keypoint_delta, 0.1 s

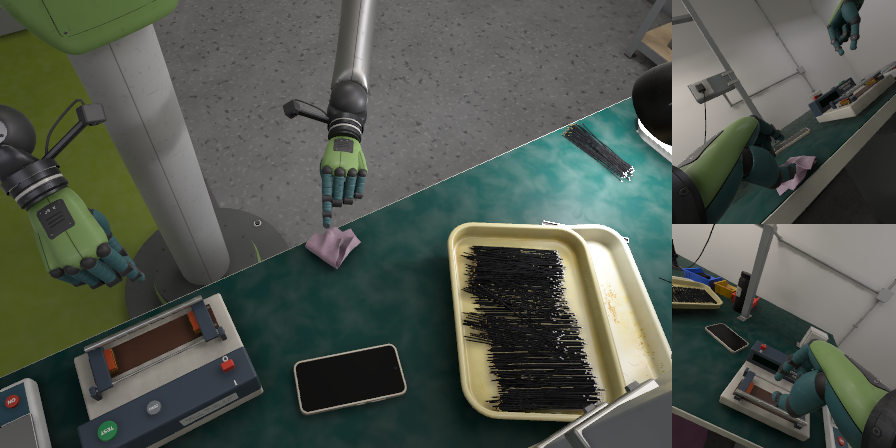R -259 608 303, 34 94 -11, 46 -26 -85, 9, tips 13 26 124, 21 55 126, 6 45 63, -10 43 56, -22 42 51. L 0 733 482, -11 69 -71, -1 71 70, 22, tips 15 -31 125, 15 -92 127, 6 -44 74, -10 -40 67, -22 -39 60. Camera 783, 2 85 53, 100 -2 0

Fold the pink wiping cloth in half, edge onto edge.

R500500500498501504502499496t500501500i500500500m500500500r500499500l500500500 L508476488493512521485525523t500500500i500502498m500500501r500500500l500500501
